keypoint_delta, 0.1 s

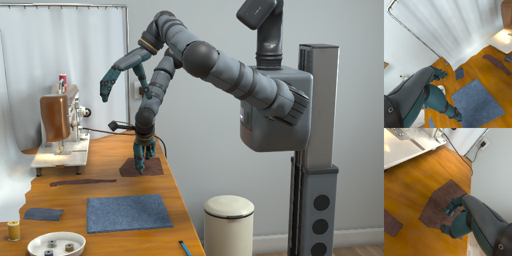R -177 523 1666, 0 100 -1, -14 1 99, 28, tips 15 25 125, 24 68 125, 6 68 125, -10 40 66, -22 39 59. L -175 223 1357, 0 100 0, 99 0 16, 96, tips 15 12 123, 21 -106 124, 4 -106 125, -13 -107 122, -28 -104 102. Camera 545, 0 22 97, 100 0 0

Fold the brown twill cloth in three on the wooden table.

R501506501498500504500500495t500500500i500500500m500500500r500499500l501500501 L500500500500500500500500500
